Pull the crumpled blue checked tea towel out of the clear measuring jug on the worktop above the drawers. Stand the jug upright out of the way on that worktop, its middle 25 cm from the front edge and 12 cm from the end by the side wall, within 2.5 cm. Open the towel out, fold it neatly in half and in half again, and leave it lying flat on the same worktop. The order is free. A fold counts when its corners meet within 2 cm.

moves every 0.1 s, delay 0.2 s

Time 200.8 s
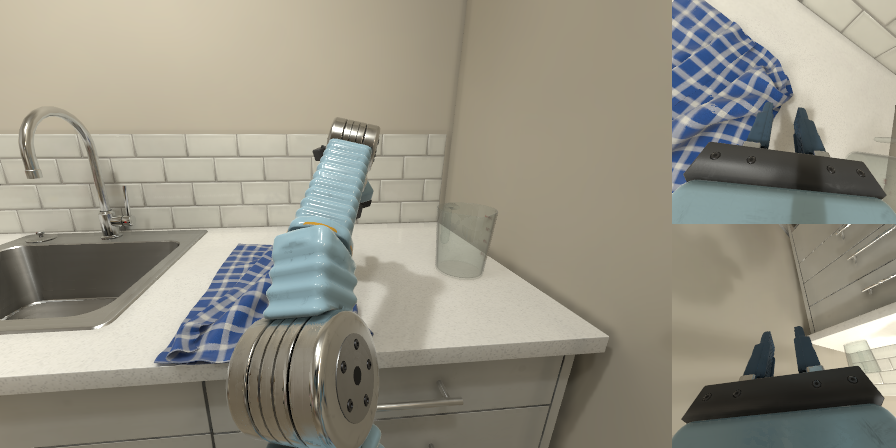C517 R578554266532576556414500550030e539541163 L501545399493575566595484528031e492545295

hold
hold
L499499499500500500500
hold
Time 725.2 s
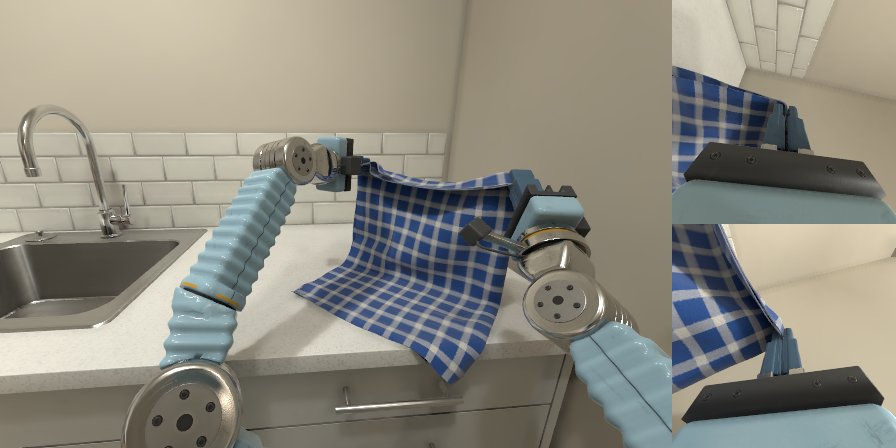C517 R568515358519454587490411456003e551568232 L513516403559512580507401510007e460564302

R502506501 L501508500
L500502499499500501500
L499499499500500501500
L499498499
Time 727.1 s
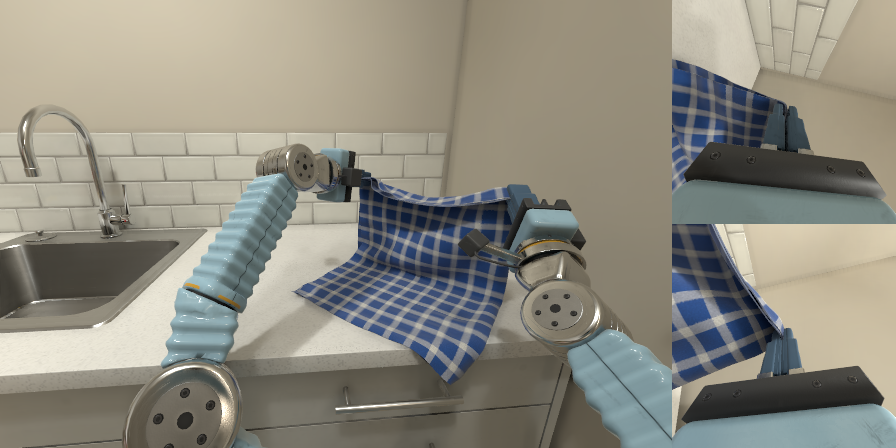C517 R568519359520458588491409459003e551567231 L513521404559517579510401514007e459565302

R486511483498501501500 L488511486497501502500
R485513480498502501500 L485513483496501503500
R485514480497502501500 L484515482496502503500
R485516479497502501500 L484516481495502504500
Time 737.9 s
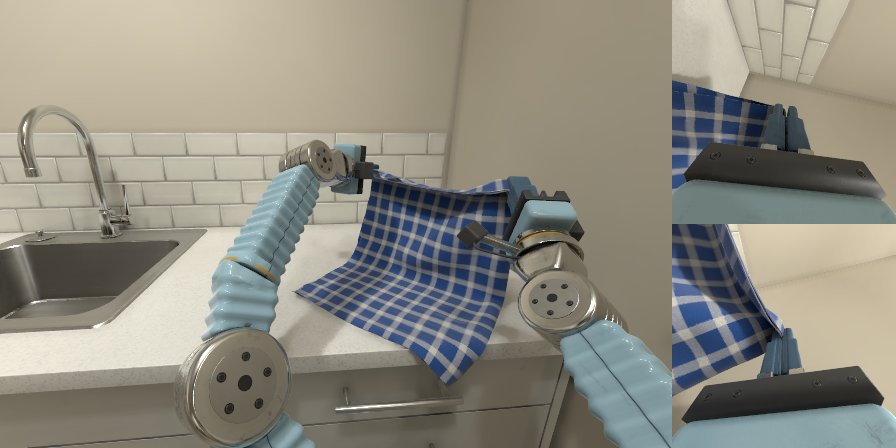C517 R568513360520454587490411455003e548570235 L518515413557510581506400508007e470558303

R493476489506499499500 L490475486506500496500
R494482492 L493481490
R497490495 L497489495502500499500
R501500499 L502501501499500500500
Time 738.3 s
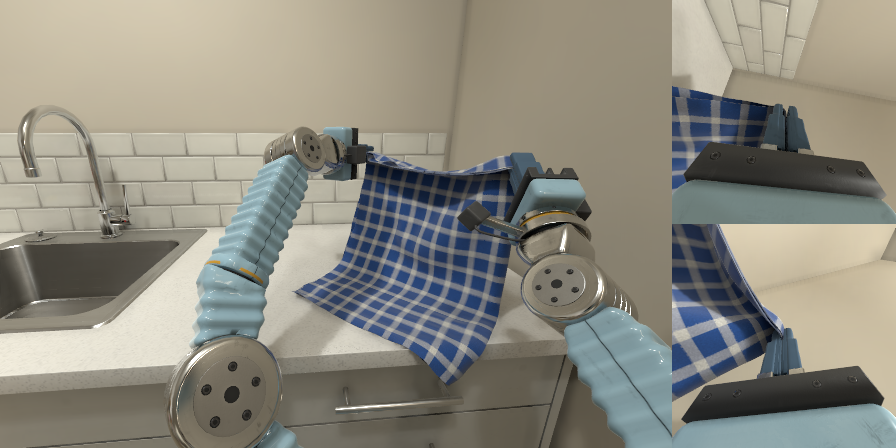C517 R565505356518448584489414449003e546570236 L514505408557501582501400501007e469558302

R503509502499500500500 L505511506497501502500e504499503
R504517506497500500500 L508519510495501503500e506499505
R506519506495501501500 L509522511494501504500
R505520507495501501500 L508523510494501504500
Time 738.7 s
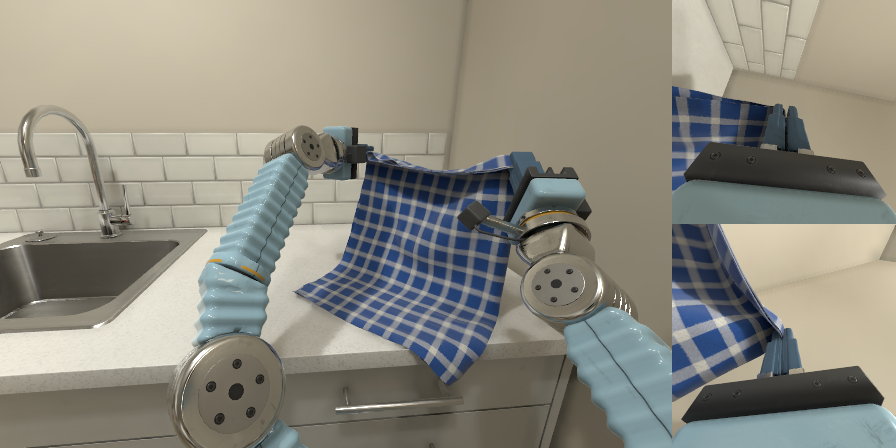C517 R566508357518450584489414451003e547571235 L516509410558505581503400504007e470557302

R505518506495501501500 L506522508494501505500
R505517505496501501500 L504520505495501504500
R504515504496501501500 L502518503495501504500
R503514504497501501500 L500517501496500503500
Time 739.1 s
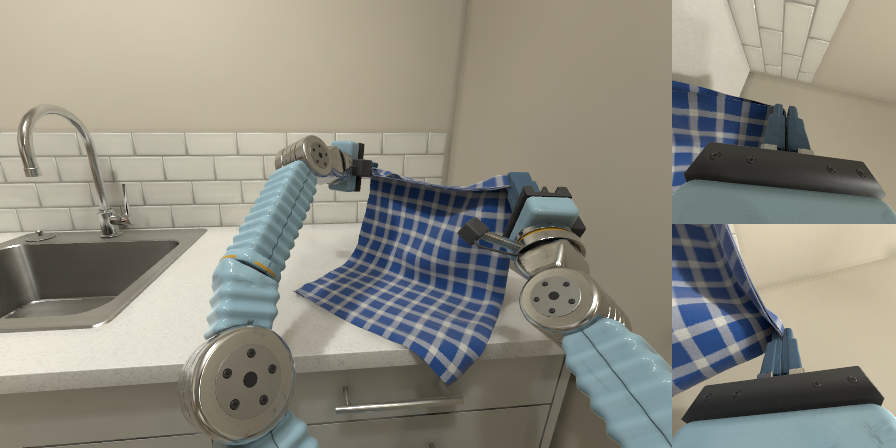C517 R568516361520456587490410457003e548571235 L519519414559515580509401512007e471557305

R503513504497501501500 L500515500496500503500
R503512503497501501500 L500513500496501503500
R502508502 L500509500497501502500
R500503500499500500500
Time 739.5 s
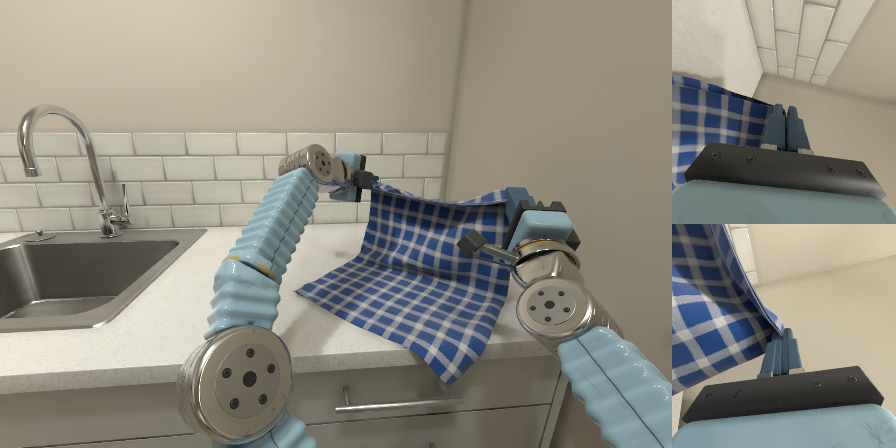C517 R570522363522460589491408461003e549571235 L519525415558522578514403518007e471558305

R500500499499500500500
hold
hold
hold
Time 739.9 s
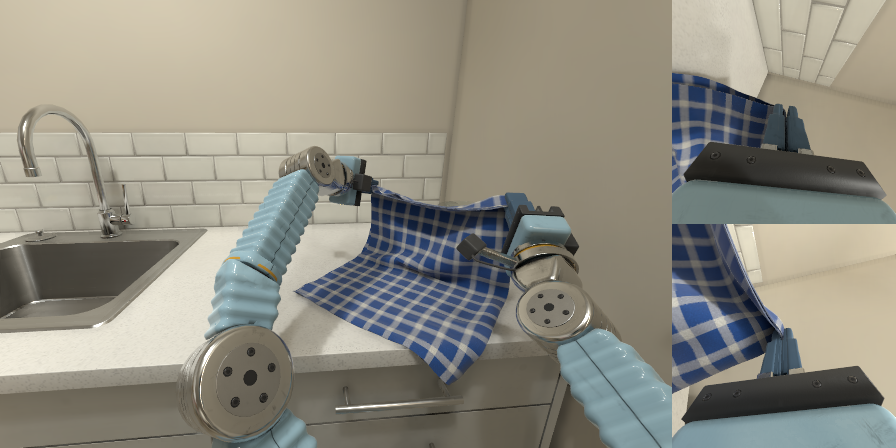C517 R570523363522461590491408462003e549571235 L519527415559524578514403519007e471558305

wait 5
R498500497 L498500497499500501500
R497502495500501500500 L496502495
R495503493 L493504491498501502500
R494505490499501500500 L491506488496501503500
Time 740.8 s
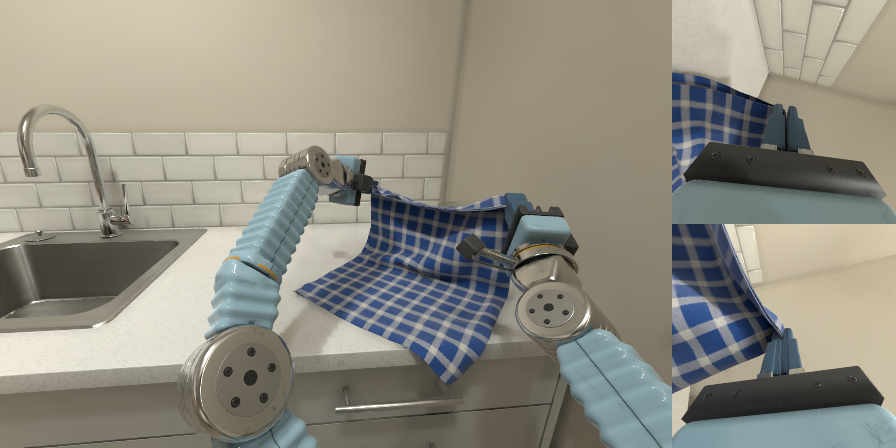C517 R570523363523461589491408462003e549570234 L519527415558525577515403520007e470558304

R491508487498501500500 L489509485495502504500
R489510484498501501500 L487511483495502504500
R487513482498501501500 L484513481495502504500
R486516481498501501500e497481478 L483514479495502504500
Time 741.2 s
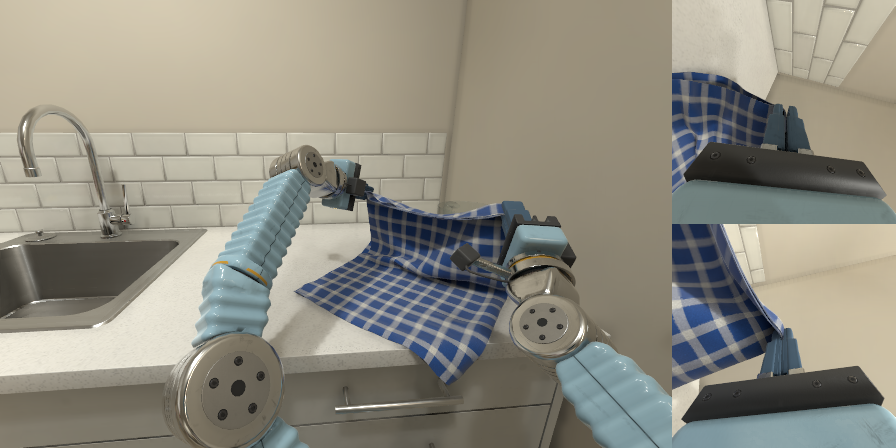C517 R566527358524463590491407464003e551563227 L515531409559532574520405525007e468558301

R484517479497501500500e495482478 L484516478495502504500
R483518479497502500500e495484479 L483517478495502504500
R484520478497502501500e495485480 L483518478496502504500
R484521479497502501500 L483518478496502503500
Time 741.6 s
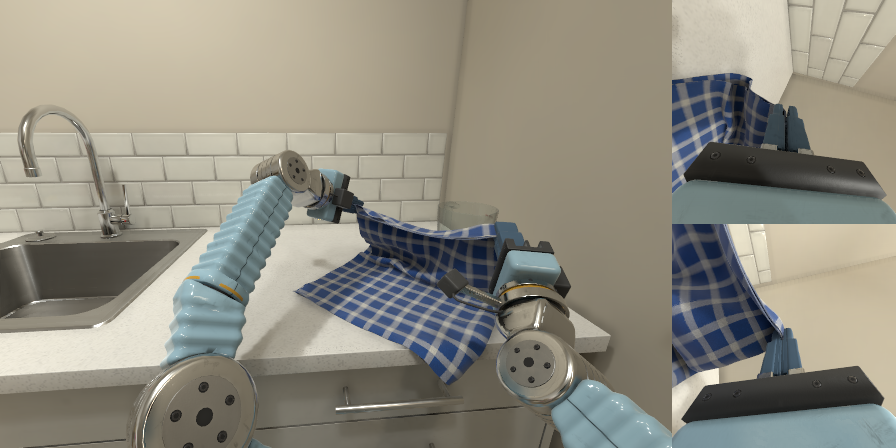C517 R560534350526466590490406467003e550556217 L508538401558540571526408531007e462560295

R483522478496502501500 L483519478496503503500
R483522479496502501500 L483519479496502503500
R484523480496502502500 L484520479496502503500
R485522481497502502500 L485519480496502503500
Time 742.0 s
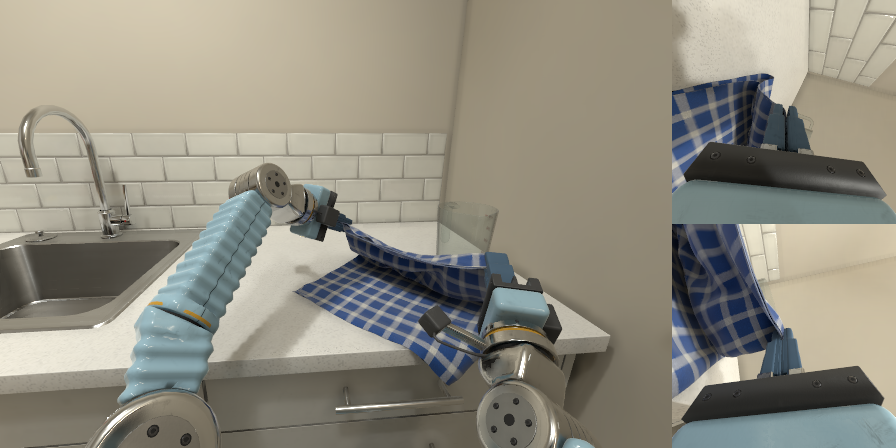C517 R554544342528470591491405472003e547551209 L501547393559546567531411534007e456564288

R487521483497501501500 L486518482496502503500
R488521484 L486517483497501503500
R489520485498501500500 L487516484497501503500
R489519486 L489515485497501503500
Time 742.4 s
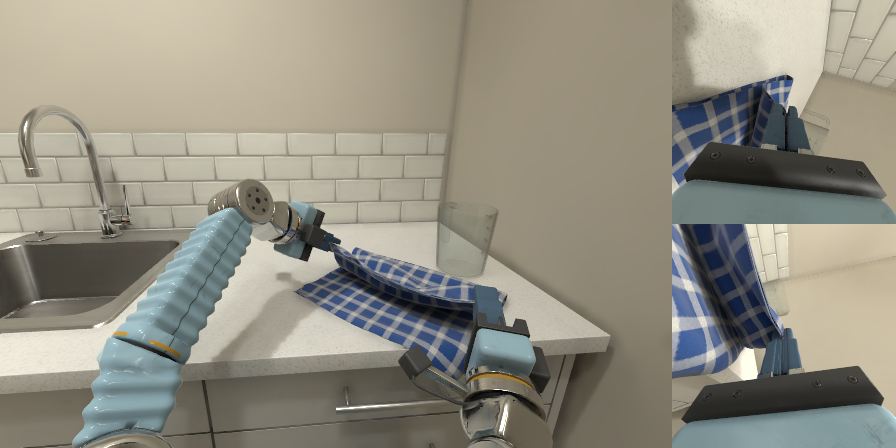C517 R548553335530474592492403476003e545548205 L495555386558551563534414538007e451567282

R490517487499501501500 L490513487
R492515489499502501500 L491511488498500502500
R493513491 L492509490
R494512492 L493508491
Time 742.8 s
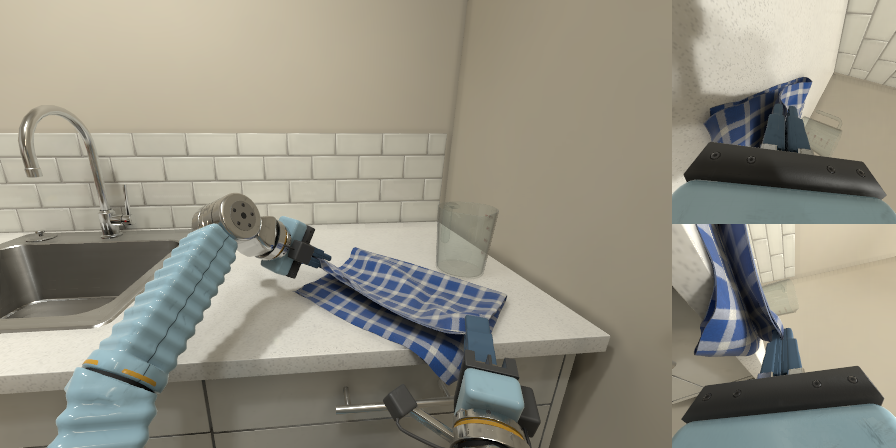C517 R544561330532476592492403477003e544547203 L491561381557555561537416540007e449570277

R496509494 L495505493
R497505496 L497502495
R499502498500501500500 L499500497
hold
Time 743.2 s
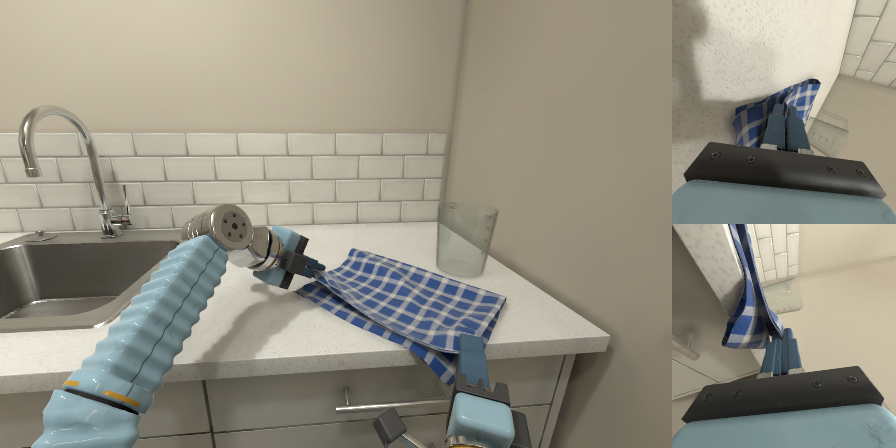C517 R542565328533476591492403478003e543547203 L488564378556555561538417541007e447572274

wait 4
R501499499
hold
hold
hold
R500499499 L500499498
R499500498 L499500497499501501500
R499502496501501500500 L498500497
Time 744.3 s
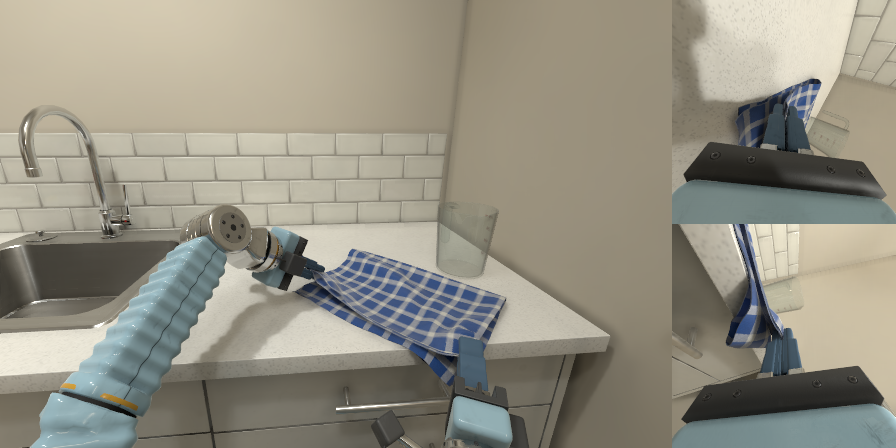C517 R542565328534476591492403478003e543547204 L488564378556556561538417541007e447572274

R498503496 L498501497499501501500
R498504496501501499500 L498501496499501501500
R498503495501501499500 L497501496
R499503495502501500500 L497501496
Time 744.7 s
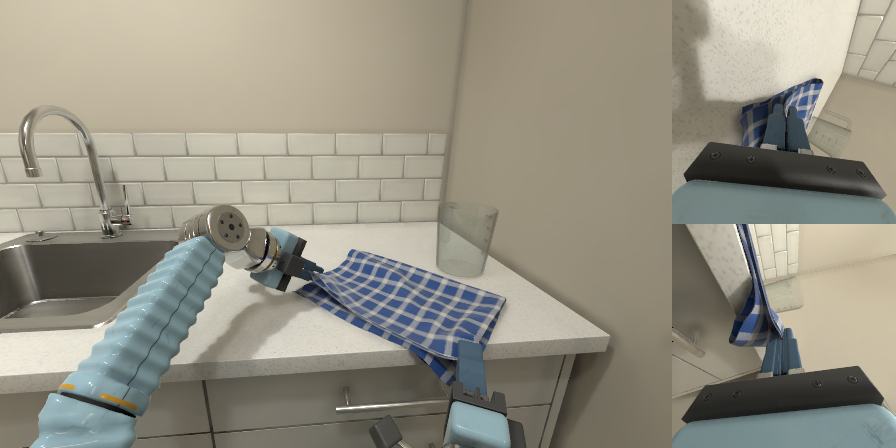C517 R542566327534475591491403477003e543547204 L488565377557557560539418541007e447572274

R499503496502501500500 L498502496499500501500
R499503497 L499501497
R500502497500501499500 L499500498
R500500498 L499499498
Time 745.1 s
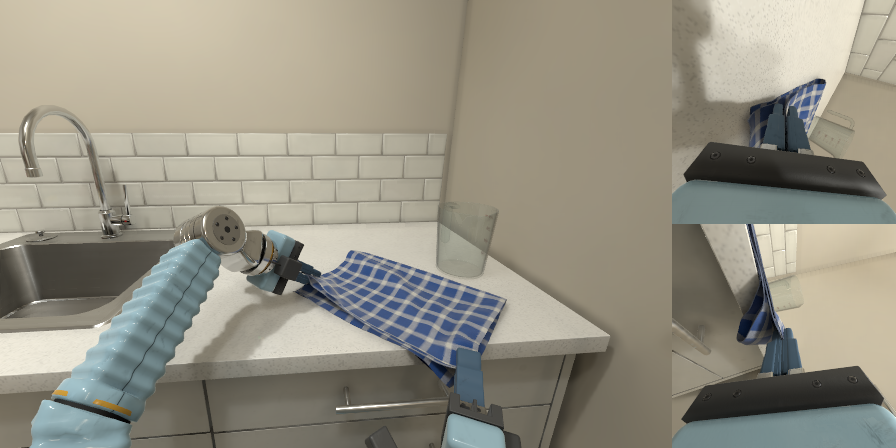C517 R541568325535473590490404475003e543548205 L487566376556558559540419542007e447573273

hold
hold
hold
hold
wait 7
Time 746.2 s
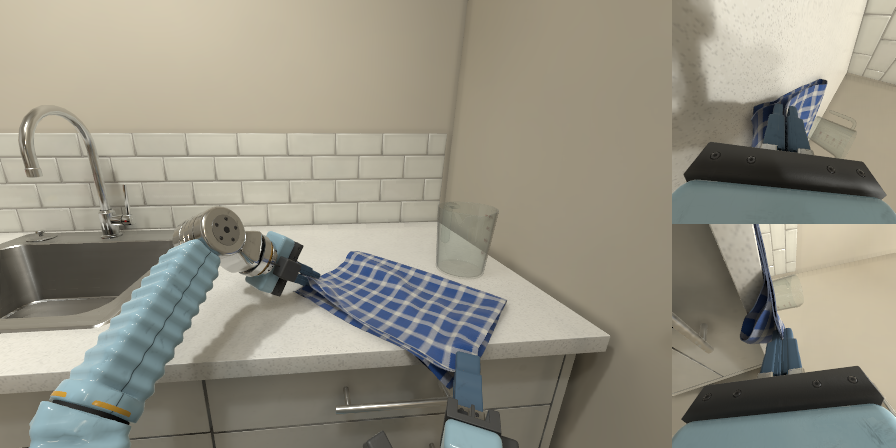C517 R541569325536473589490404475003e542548205 L486566376556559558540419542007e446573273

hold
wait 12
R500498498501500500512 L501498499500500500509
R500497498501500500515 L501497500500500500511
R500496498
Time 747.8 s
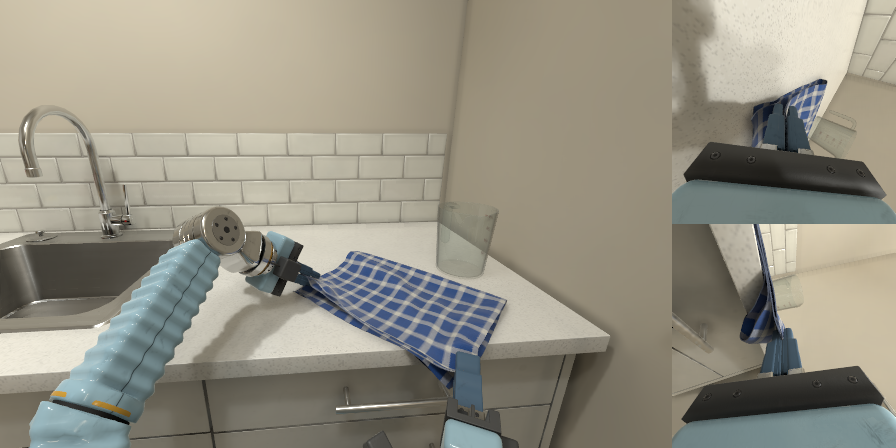C517 R541569325536473589490404475003e542548205 L486566376556559558540419542007e447573273

R500495499 L501496500
R500495498 L502496500
R500495498500500500503 L502496500500500500503
R499497496 L499496497500500501500
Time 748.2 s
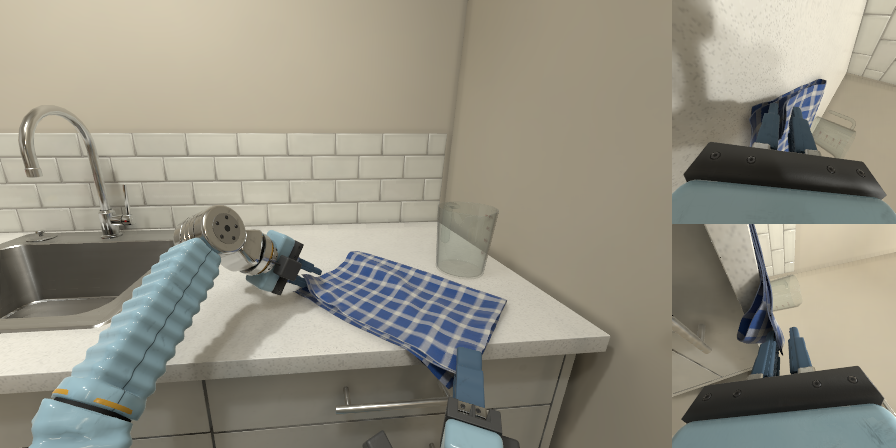C517 R541568325536472589489404474018e542547205 L486565376556559558540419542018e447572274

R498499495 L496496494
R498501494501499500500 L495496492
R498502494 L494496492499500500500
R498502493501498500500 L494496491
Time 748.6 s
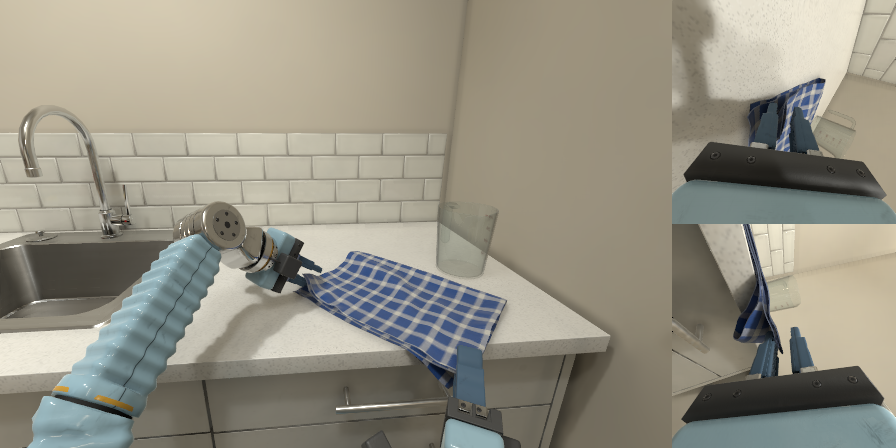C517 R540567323536472589489404474021e542547203 L486564375556559558541419542021e447572273

R498501492500498500500 L493495491499500501500
R499501491500497500500 L493495490
R499502490499497500500 L493495489499501501500
R499503490499496501500 L493495489
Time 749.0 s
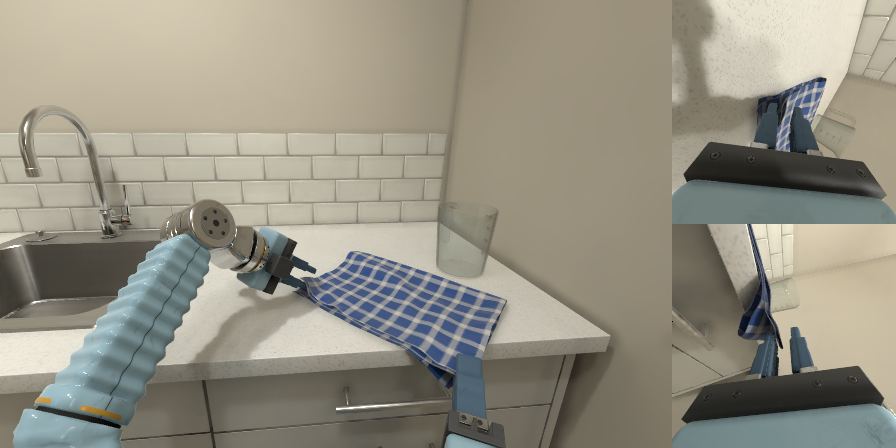C517 R539568321533471590490404473021e542546201 L483563372555560558542420544021e447572271

R500501489499496501500 L493494489499500501500
R507499487498494501500 L493491490499499501500
R513496484496492501500 L494488491499498501500
R519495482495491501500 L494485492499498501500
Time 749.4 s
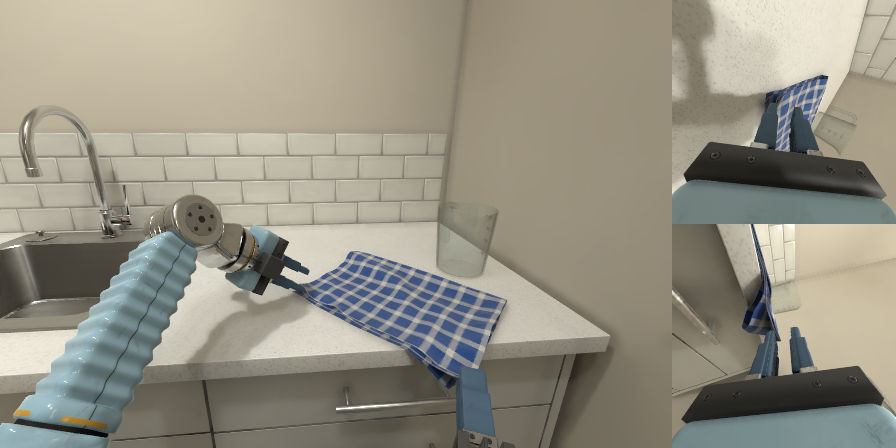C517 R539570317528473592492404474021e544545196 L480562368555562557543421544021e447572269

R520494481494490501500 L495485492499498502500
R519495483495491501500 L496486493
R515496486496493501500 L497489495499499501500
R509498492 L498493497
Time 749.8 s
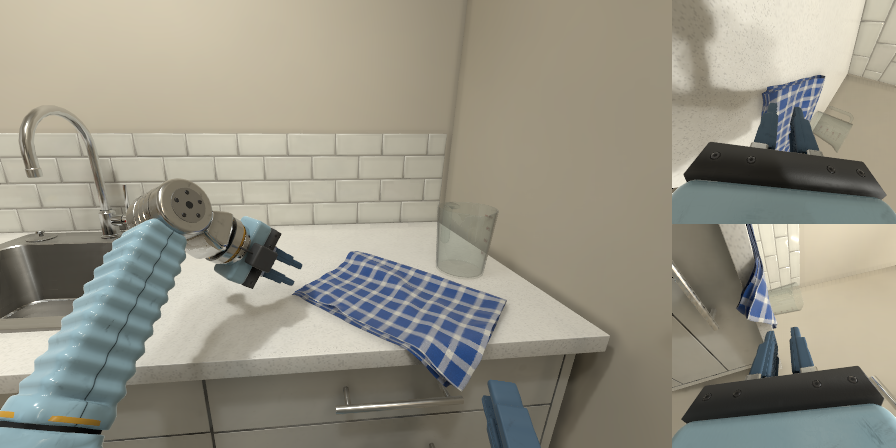C517 R546568310517480597497402480021e547543181 L477556365552563557543423546021e450569269

R504498497499498500500
hold
R500498499500500500500 L500499499
hold
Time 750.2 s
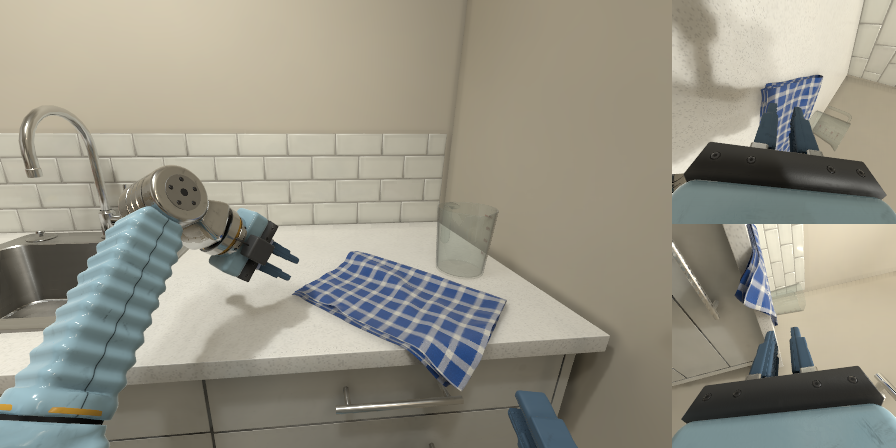C517 R549568307512483598498401483021e548543178 L477554364552564557543423547021e450568270

hold
hold
L507499504498498502479
L514499510497496503500
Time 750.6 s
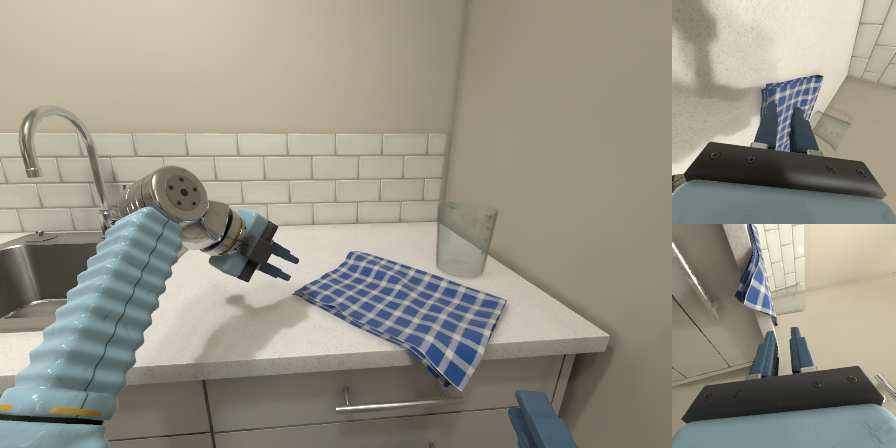C517 R549568307512483598498401483021e547543178 L477554364552564557543423547021e450568270

L523500517495493504500e521479508
L529501521494491505500
L532502523492490506500
L531504524492490506500
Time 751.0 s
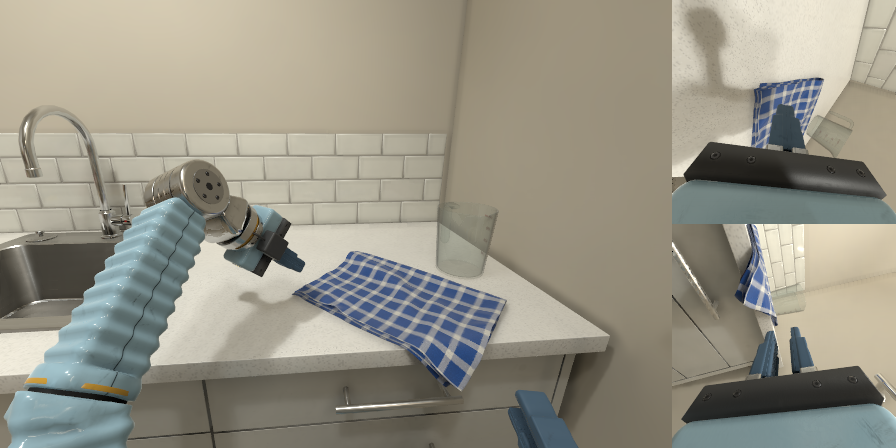C517 R549567307512483598498401483021e547543178 L483555369545569557543428554000e458561273

L528508521492490505500
L526511518492490505500
L523513516491489505500
L521513515492490504500
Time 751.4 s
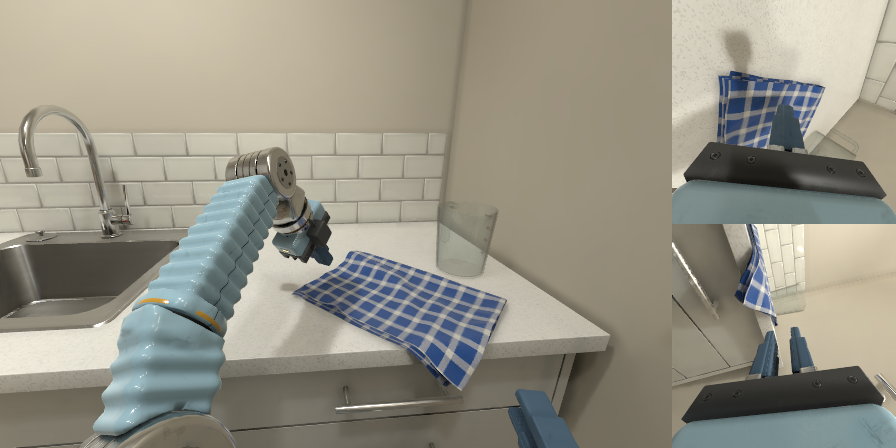C517 R549567307512483598498401483021e547543178 L495558378531579553540438568000e470552280

L515511511494493503500
L509510506497496502500
L504508502498498501500
L502508501
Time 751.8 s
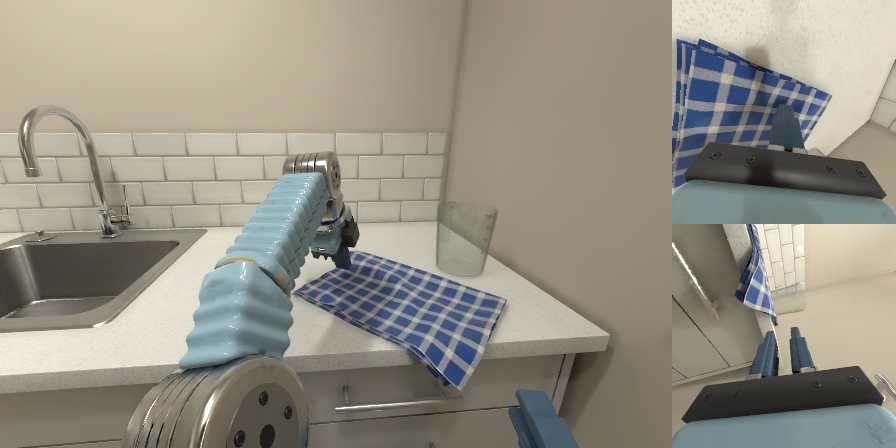C517 R549567307512483598498401483021e547543178 L502563384521586548534448578000e478548285

L501507500499499500500
L500507500
L500505500
L500503500
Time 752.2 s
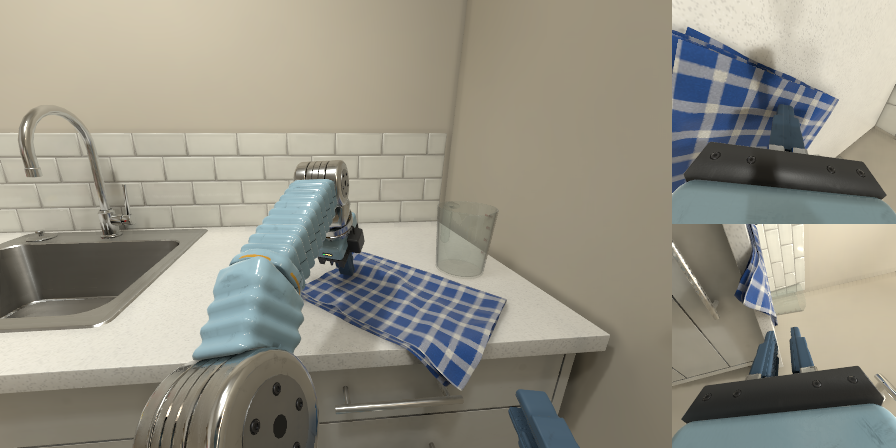C517 R549567307512483598498401483021e547543178 L503567385519586546533450580000e478548285

L500501499
hold
hold
hold
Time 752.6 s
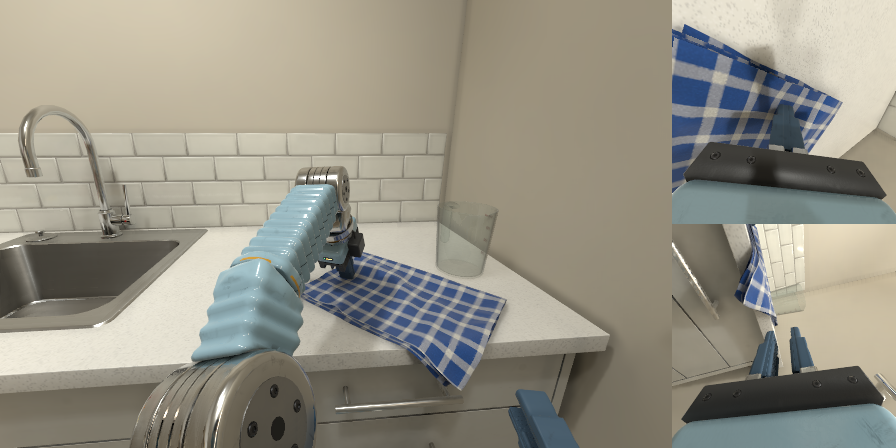C517 R549567307512483598498401483021e547543178 L504569385519586547533450580000e478548285

hold
L499500501
L498500503
L496499505500499500500
L494499507
L493500508
L492499509500499501500
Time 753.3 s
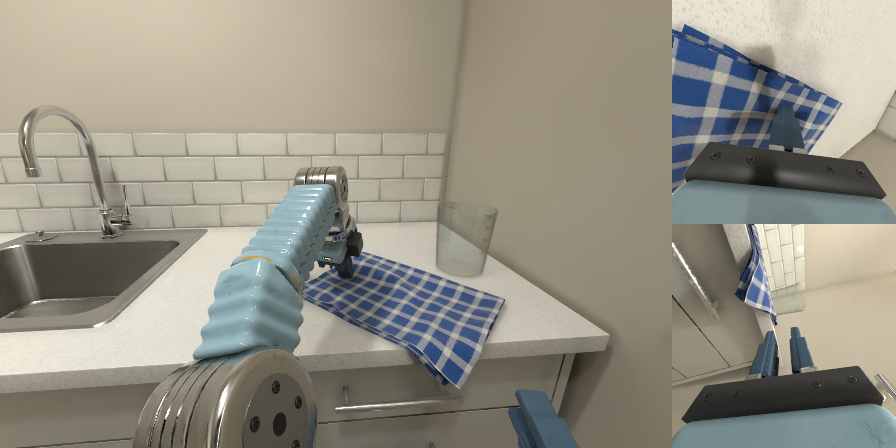C517 R549567307512483598498401483021e547543178 L502569386519586547532450580000e478548287

L492499509
L493499509
L494500506
L496499504
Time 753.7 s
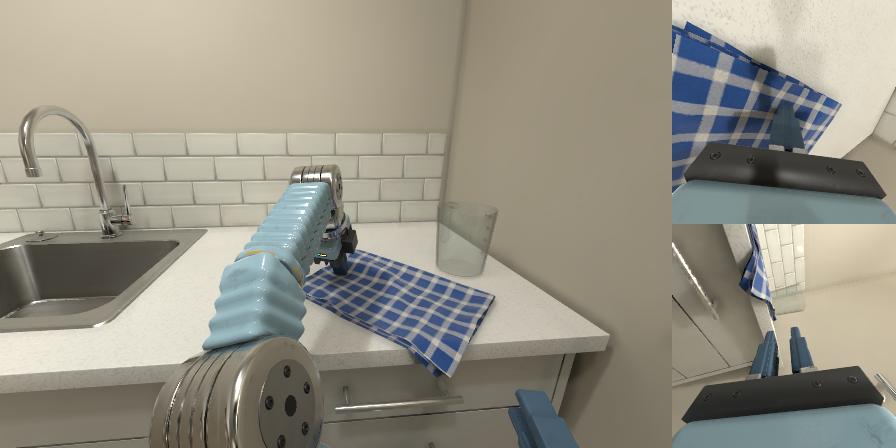C517 R549567307512483598498401483021e547543178 L500569390518587547532450581000e479548290

L497499502
hold
hold
hold
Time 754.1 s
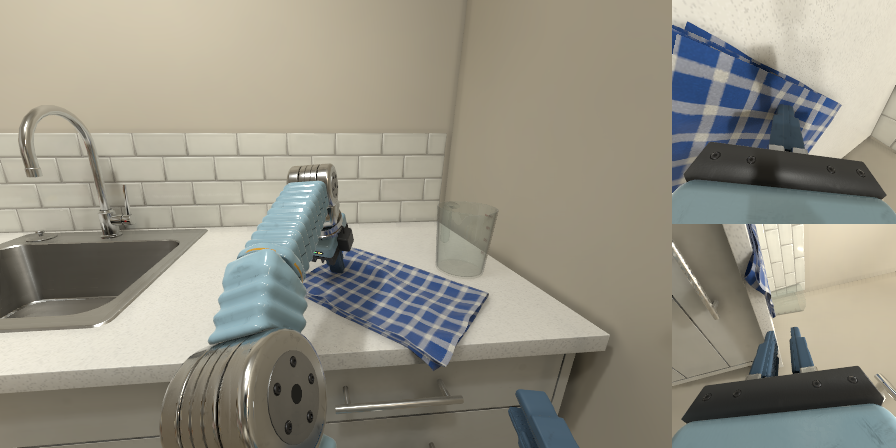C517 R549567307512483598498401483021e547543178 L498569392518587547532450581000e480548291

hold
L499499501500499500500
L497499503
L495499507
L492499510500499500500
L491499512
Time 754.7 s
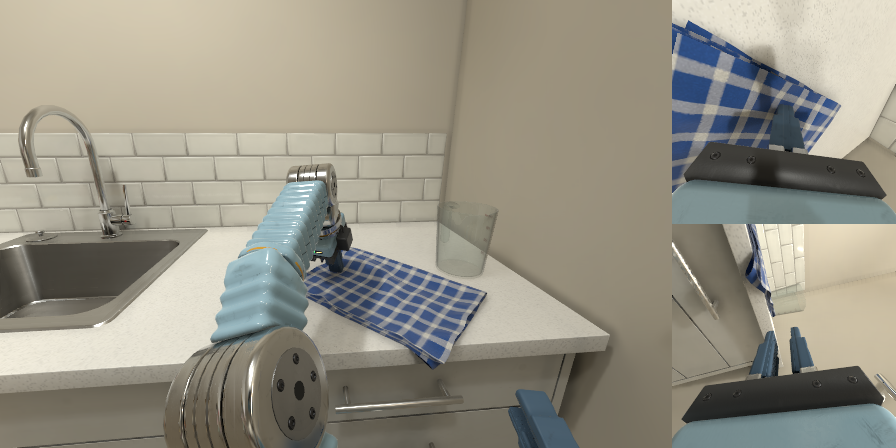C517 R549567307512483598498401483021e547543178 L497569393517587547531450581000e480548292

L490499513501498500500
L490499514
L490499514501498500500
L490500514
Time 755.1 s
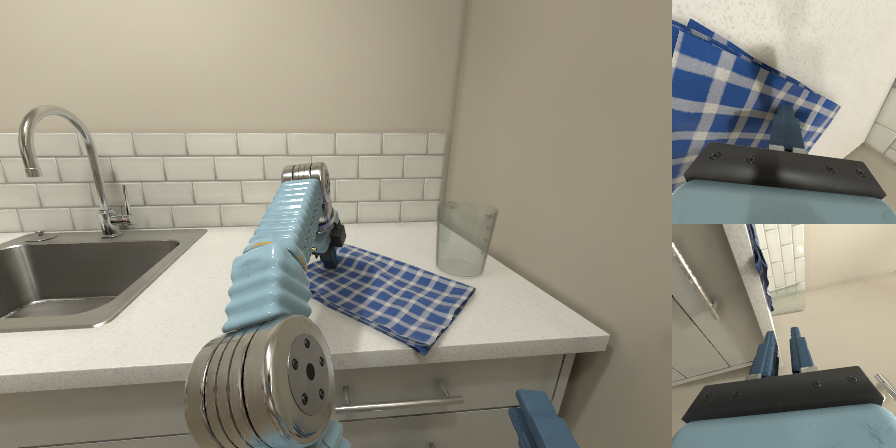C517 R549567307512483598498401483021e547543178 L494569399517586547529450581000e482549297

L490499514501498500500
L489499514501498500500
L490499514501498500500
L490500513
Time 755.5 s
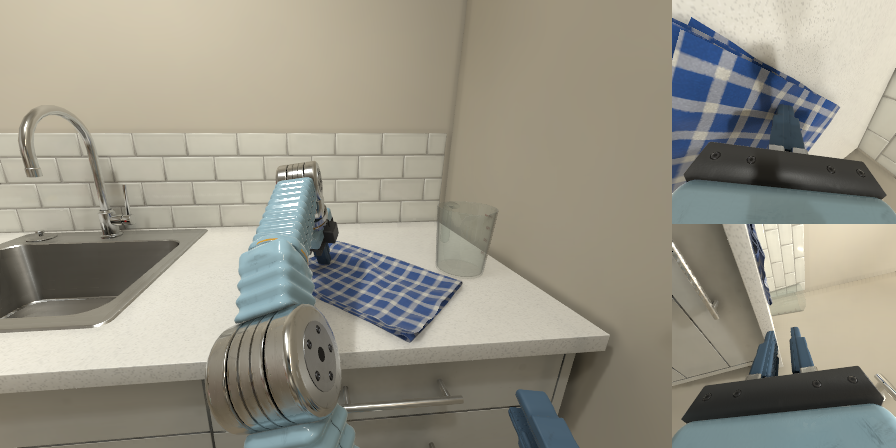C517 R549567307512483598498401483021e547543178 L490569404516586548527449582000e484550303

L491500512501499500500
L493500509
L495500506
L497500503500499500500
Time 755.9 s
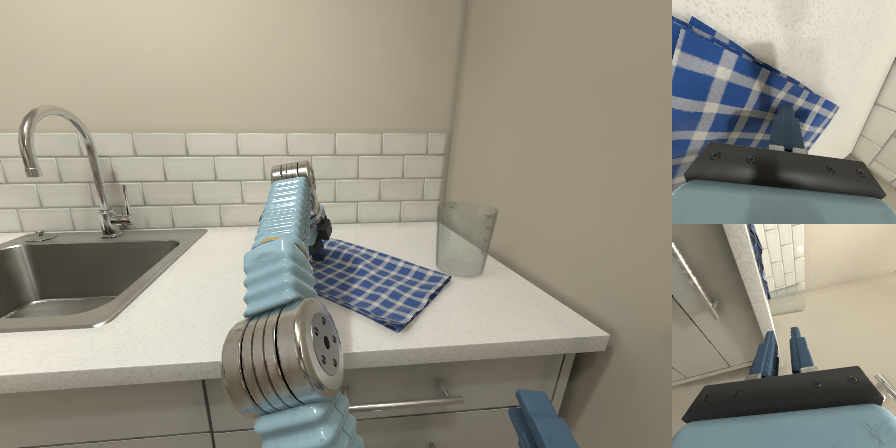C517 R549567307512483598498401483021e547543178 L487569409516586549526449582000e484552308

hold
hold
hold
L499497499
L499494499501500500500
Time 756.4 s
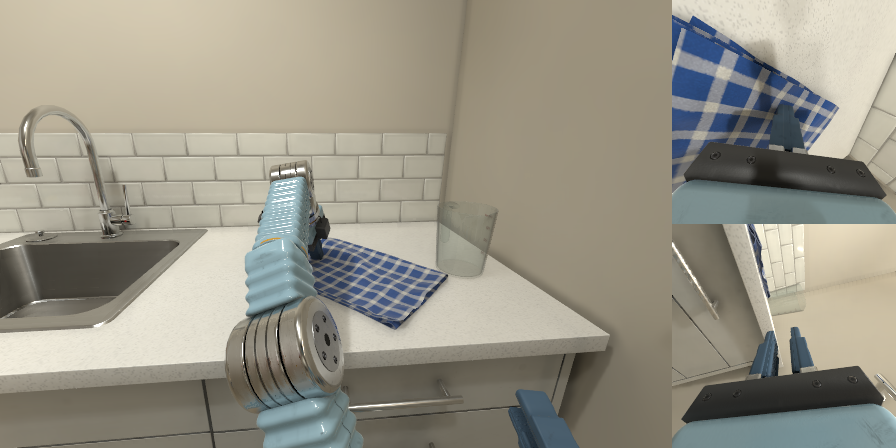C517 R549567307512483598498401483021e547543178 L486569410515586549525449582000e484553309

L499489498
L499485495501500500510
L497483493502500500507
L494483490503501499508e500496492
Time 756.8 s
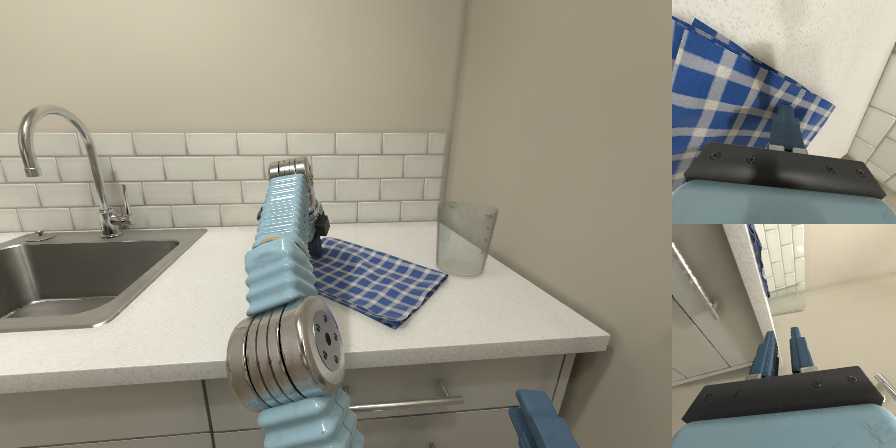C517 R549567307512483598498401483021e547543177 L486565409515585550525448582006e485552310

L488482484505503498500
L485481478506504498521
L482481473507504498500
L482482473507505498509
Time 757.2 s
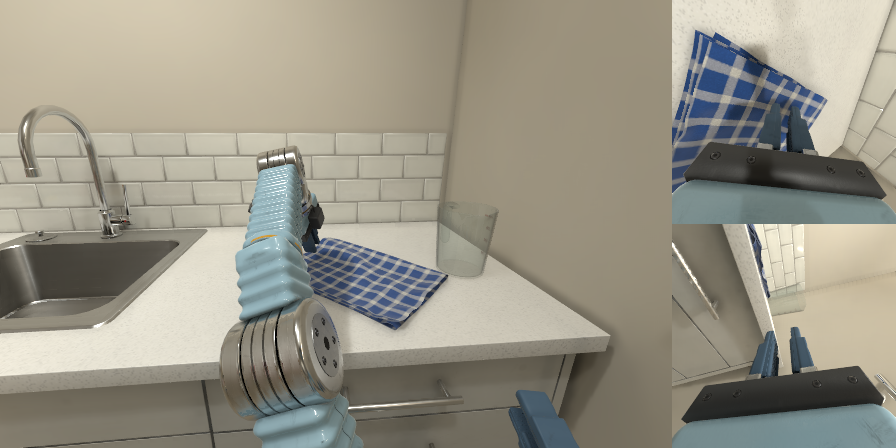C517 R549568307512483598498401483021e547543178 L482559404518582555526442577025e482551303

L481485473506505497500
L480488474506505497510
L479492474506506497500
L479494474506506497509
